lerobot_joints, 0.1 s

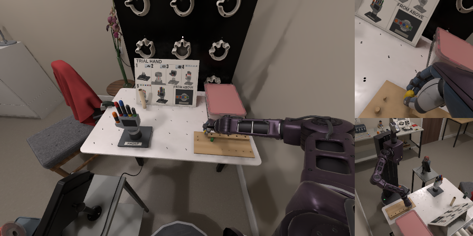R joints 73 62 -107 97 32 -38 98, 533 -278 43, 10 26 -96, 93 -37 0, 10, tips 13 28 104, 20 50 106, 5 51 105, -8 33 52, -18 33 46. Torso joints 671. Base. Head -14 46. Camera 130 -22 614, 68 -16 -72, -24 -97 0
{"j1.pos": 73.5, "j2.pos": 61.6, "j3.pos": -106.7, "j4.pos": 97.5, "j5.pos": 31.9, "j6.pos": -37.7, "j7.pos": 98.4, "grip.pos": 13, "thumb_x.pos": 12.9, "thumb_y.pos": 27.6, "thumb_z.pos": 104.4, "index_x.pos": 19.6, "index_y.pos": 50.1, "index_z.pos": 105.7, "middle_x.pos": 5.2, "middle_y.pos": 50.6, "middle_z.pos": 105.3, "ring_x.pos": -8.0, "ring_y.pos": 33.2, "ring_z.pos": 51.6, "little_x.pos": -17.8, "little_y.pos": 33.3, "little_z.pos": 46.4, "t1.pos": 671.4, "forward.pos": 0.0, "left.pos": 0.0, "turn_left.pos": 0.0, "pan.pos": -13.7, "tilt.pos": 45.8}

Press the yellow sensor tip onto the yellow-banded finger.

{"j1.pos": 78.3, "j2.pos": 61.3, "j3.pos": -105.7, "j4.pos": 102.3, "j5.pos": 37.1, "j6.pos": -43.5, "j7.pos": 95.2, "grip.pos": 0, "thumb_x.pos": 13.0, "thumb_y.pos": 35.0, "thumb_z.pos": 102.4, "index_x.pos": 18.7, "index_y.pos": 45.2, "index_z.pos": 104.3, "middle_x.pos": 5.1, "middle_y.pos": 46.0, "middle_z.pos": 103.2, "ring_x.pos": -8.0, "ring_y.pos": 33.2, "ring_z.pos": 49.6, "little_x.pos": -17.8, "little_y.pos": 33.3, "little_z.pos": 44.4, "t1.pos": 671.4, "forward.pos": -0.1, "left.pos": 0.2, "turn_left.pos": 0.0, "pan.pos": -13.6, "tilt.pos": 45.8}
